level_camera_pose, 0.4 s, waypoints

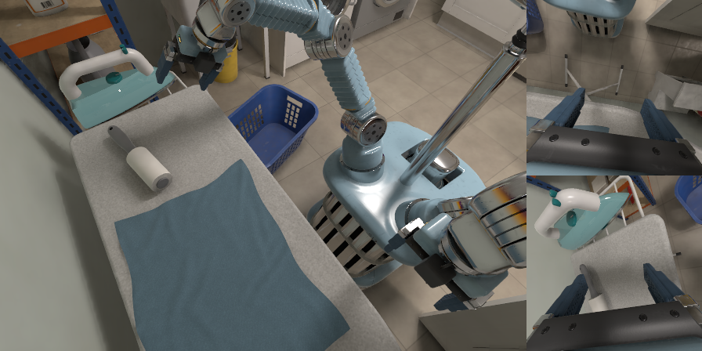R -192 432 518, -59 81 3, 76 54 37, 94. L 240 465 96, 0 100 0, 54 0 -84, 94. Camera 1424, -2 86 51, 100 2 0
R452608380441581503576554537094 L560616274500600500554500416094

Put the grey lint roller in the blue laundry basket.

R453602350429570493555561557094
